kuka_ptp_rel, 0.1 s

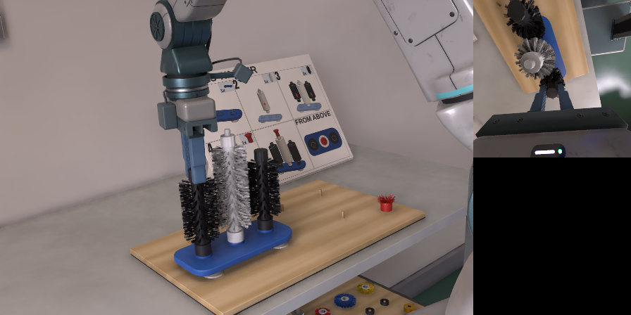R joints -42 24 -27 105 13 53 101, 510 164 174, 0 0 -100, -100 5 0, 23. Torso joints 512. Camera -234 418 434, 88 -38 -29, -42 -91 -7

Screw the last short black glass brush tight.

PTP_REL {A1 -0.09, A2 0.03, A3 -0.14, A4 0.00, A5 0.08, A6 0.01, A7 0.89}
GRIP(17.4)
